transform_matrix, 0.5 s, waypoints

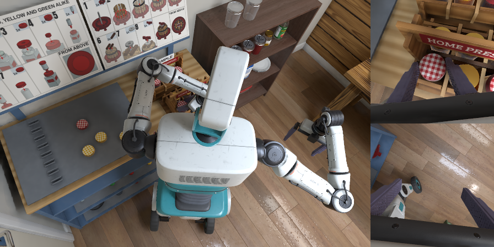R 190 -484 1007, 0 0 -100, -50 -86 0, 128. L 418 71 926, 28 47 -84, 85 -53 -1, 57. Base. Camera -311 116 2054, 48 -5 -88, 4 -100 8
right matrix: 0.864 -0.503 0.002 0.190 -0.503 -0.864 0.002 -0.484 0.000 -0.003 -1.000 1.007; gripper: 0.128
left matrix: 0.444 0.850 0.285 0.418 0.709 -0.527 0.469 0.071 0.548 -0.006 -0.836 0.926; gripper: 0.057
base: 0.000 0.000 0.000

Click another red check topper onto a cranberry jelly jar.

right matrix: 0.864 -0.503 0.002 0.190 -0.503 -0.864 0.003 -0.484 0.000 -0.003 -1.000 1.007
left matrix: 0.445 0.850 0.284 0.409 0.709 -0.527 0.468 0.058 0.548 -0.007 -0.837 0.949; gripper: 0.072
